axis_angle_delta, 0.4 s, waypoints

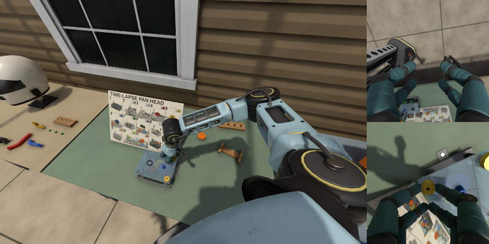R 415 -142 89, 11 3 -99, -33 94 0, 18, tips 19 -17 131, 19 18 131, -19 8 128, -19 -6 128. L 236 472 371, 0 0 -100, 82 57 0, 40, tips 19 28 131, 19 -28 131, -19 -28 131, -19 27 131. Base. Head -30 48. Camera 120 -38 675, 58 -34 -74, -50 -87 0

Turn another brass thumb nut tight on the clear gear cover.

right position: 0.1 -0.8 0.0; rotation: 0.00 0.00 -1.00 27.2; gripper: 0.3; thumb: 0.0 0.8 -0.3; index: -0.1 -1.5 -0.6; middle: 0.0 -0.3 -0.2; ring: 0.0 0.3 -0.2
left position: 0.0 0.0 0.0; rotation: -0.19 0.98 -0.02 0.1; gripper: 4.0; thumb: 0.0 0.0 0.0; index: 0.0 0.0 0.0; middle: 0.0 0.0 0.0; ring: 0.0 0.1 0.0
base: 0.0 0.0 0.0
